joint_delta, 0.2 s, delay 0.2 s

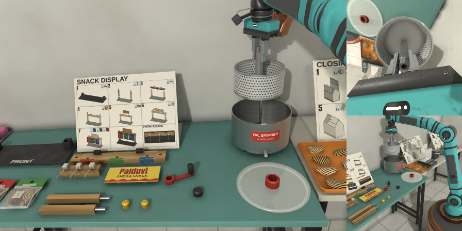R joints 11 10 74 0 96 68, 745 -133 331, 0 1 -100, 98 19 1, 24. Camera -40 381 641, 85 -21 -48, -30 -95 -11

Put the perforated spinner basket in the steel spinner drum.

R508489536498477491477
